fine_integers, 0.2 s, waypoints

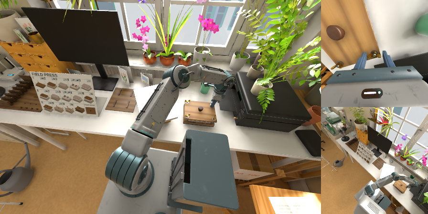R -333 -537 87, 0 0 -100, -20 -98 0, 47. Base. Head -80 53. Camera -64 76 774, 10 -60 -80, -99 -17 0
-33302,-53750,8700,31256,-3117,-14,4742,0,0,0,-14001,9191

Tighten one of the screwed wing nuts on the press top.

-33443,-53679,8754,29901,9605,-11,4742,-7,-1,-3,-13959,9192
